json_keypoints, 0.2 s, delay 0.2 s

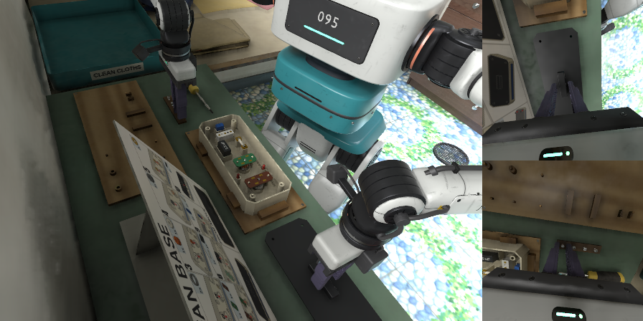R 346 -251 23, 0 0 -100, -33 -94 0, 17. L 460 286 36, 0 -1 -100, -94 33 0, 30. Base. Camera 765 289 583, -54 -40 -74, -67 74 9
{"right": {"points": [345.9, -252.0, 142.6, 352.2, -233.9, 22.6, 339.9, -268.9, 22.5]}, "left": {"points": [460.1, 286.5, 155.9, 436.3, 294.0, 36.0, 483.2, 277.7, 35.9]}, "base": [0.0, 0.0, 0.000]}

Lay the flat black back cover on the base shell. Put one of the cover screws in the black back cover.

{"right": {"points": [345.8, -251.9, 136.6, 352.4, -234.0, 16.7, 340.1, -269.0, 16.5]}, "left": {"points": [460.2, 286.5, 146.4, 436.4, 293.9, 26.4, 483.3, 277.6, 26.4]}}
